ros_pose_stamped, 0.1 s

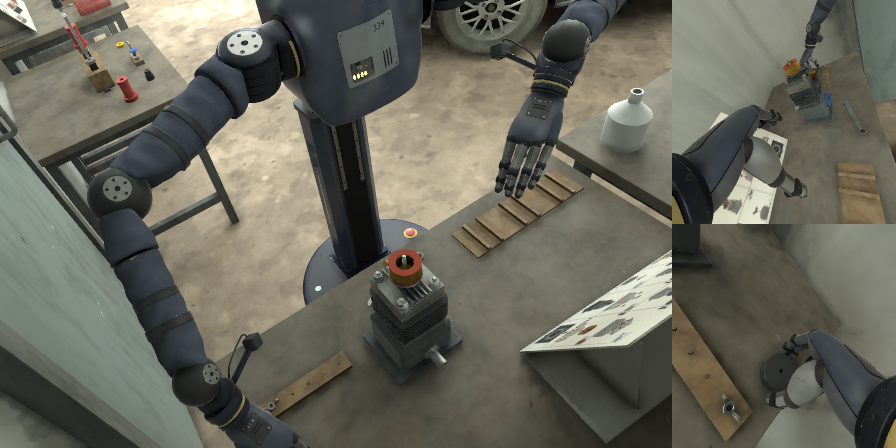R 535 -504 16, 0 0 -100, 91 42 0, 60, tips 15 5 125, 24 81 126, 6 79 126, -10 40 66, -21 39 59. L 440 75 248, 3 -19 -98, -47 87 -18, 96, tips 15 14 122, 21 -109 123, 4 -109 124, -13 -109 121, -28 -107 100. Base. Camera 896 -456 894, -63 25 -74, 52 84 -16
right_pose: {position: {x: 0.5352, y: -0.5037, z: 0.0162}, orientation: {x: -0.538, y: -0.843, z: 0.001, w: 0.001}}
right_gripper: {position: 0.0601}
right_thumb: {thumb_x: 0.0151, thumb_y: 0.0048, thumb_z: 0.1251}
right_index: {index_x: 0.0236, index_y: 0.0814, index_z: 0.1256}
right_middle: {middle_x: 0.0060, middle_y: 0.0785, middle_z: 0.1256}
right_ring: {ring_x: -0.0098, ring_y: 0.0404, ring_z: 0.0659}
right_little: {little_x: -0.0208, little_y: 0.0389, little_z: 0.0592}
left_pose: {position: {x: 0.4400, y: 0.0753, z: 0.2476}, orientation: {x: 0.241, y: -0.966, z: 0.095, w: 0.006}}
left_gripper: {position: 0.0960}
left_thumb: {thumb_x: 0.0153, thumb_y: 0.0144, thumb_z: 0.1217}
left_index: {index_x: 0.0213, index_y: -0.1085, index_z: 0.1231}
left_middle: {middle_x: 0.0037, middle_y: -0.1089, middle_z: 0.1239}
left_ring: {ring_x: -0.0128, ring_y: -0.1094, ring_z: 0.1208}
left_little: {little_x: -0.0279, little_y: -0.1068, little_z: 0.1000}
base: {forward: 0.0000, left: 0.0000, turn_left: 0.000}

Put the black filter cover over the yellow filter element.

right_gripper: {position: 0.0546}
right_thumb: {thumb_x: 0.0151, thumb_y: 0.0062, thumb_z: 0.1251}
right_index: {index_x: 0.0236, index_y: 0.0763, index_z: 0.1256}
right_middle: {middle_x: 0.0060, middle_y: 0.0735, middle_z: 0.1256}
right_ring: {ring_x: -0.0098, ring_y: 0.0405, ring_z: 0.0660}
right_little: {little_x: -0.0213, little_y: 0.0389, little_z: 0.0600}
left_pose: {position: {x: 0.4399, y: 0.0753, z: 0.2476}, orientation: {x: 0.241, y: -0.966, z: 0.095, w: 0.006}}
left_thumb: {thumb_x: 0.0154, thumb_y: 0.0145, thumb_z: 0.1217}
left_index: {index_x: 0.0214, index_y: -0.1085, index_z: 0.1232}
left_ring: {ring_x: -0.0128, ring_y: -0.1096, ring_z: 0.1207}
left_little: {little_x: -0.0281, little_y: -0.1072, little_z: 0.0994}
